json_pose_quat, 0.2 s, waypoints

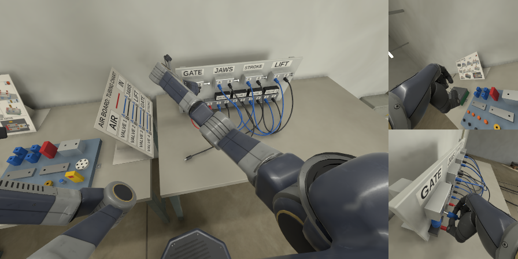R 705 -221 1032, 41 -10 -91, -23 -97 0, 3, tips 19 34 106, 18 58 108, 7 46 62, -10 43 56, -22 42 51. L 481 420 1208, 47 33 -82, -67 -47 -57, 9, tips 17 -30 106, 18 -65 108, 7 -43 74, -10 -40 66, -21 -39 59. Base. Head -20 50. Camera 107 -26 1514, 60 -22 -77, -34 -94 0
{"right": {"position": [0.705, -0.221, 1.032], "rotation": [0.025, 0.969, -0.113, 0.216], "gripper": 0.003, "thumb": [0.019, 0.034, 0.106], "index": [0.018, 0.058, 0.108], "middle": [0.007, 0.046, 0.062], "ring": [-0.010, 0.043, 0.056], "little": [-0.022, 0.042, 0.051]}, "left": {"position": [0.481, 0.420, 1.208], "rotation": [0.266, -0.845, 0.442, -0.140], "gripper": 0.009, "thumb": [0.017, -0.030, 0.106], "index": [0.018, -0.065, 0.108], "middle": [0.007, -0.043, 0.074], "ring": [-0.010, -0.040, 0.066], "little": [-0.021, -0.039, 0.059]}, "base": [0.000, 0.000, 0.000], "head": [-0.351, 0.874]}

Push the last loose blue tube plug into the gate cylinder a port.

{"right": {"position": [0.708, -0.222, 1.032], "gripper": 0.000, "thumb": [0.021, 0.044, 0.102], "index": [0.020, 0.048, 0.102], "middle": [0.007, 0.046, 0.063]}, "left": {"rotation": [0.267, -0.845, 0.443, -0.139], "thumb": [0.017, -0.029, 0.106], "index": [0.017, -0.064, 0.107], "middle": [0.007, -0.044, 0.074], "ring": [-0.010, -0.041, 0.065]}}
